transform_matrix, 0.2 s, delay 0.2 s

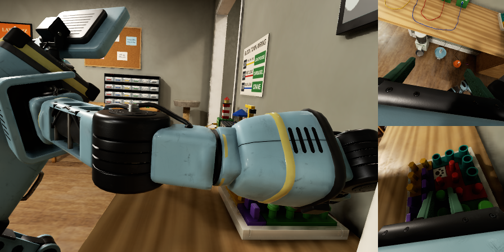R 406 -661 49, 43 63 -65, 78 -62 -8, 29. L 318 251 263, 56 -46 -69, -64 -77 0, 110. Base. Camera -71 -847 269, 70 70 -16, 71 -70 6
right matrix: 0.447 0.784 0.430 0.406 0.472 -0.615 0.632 -0.661 0.760 -0.080 -0.645 0.049; gripper: 0.029
left matrix: 0.534 -0.635 0.558 0.318 -0.442 -0.772 -0.457 0.251 0.721 -0.002 -0.693 0.263; gripper: 0.110
base: 0.000 0.000 0.000

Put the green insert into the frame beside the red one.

right matrix: 0.454 0.768 0.452 0.405 0.465 -0.636 0.615 -0.662 0.760 -0.069 -0.646 0.081
left matrix: 0.534 -0.636 0.557 0.318 -0.442 -0.772 -0.457 0.251 0.721 -0.002 -0.693 0.263
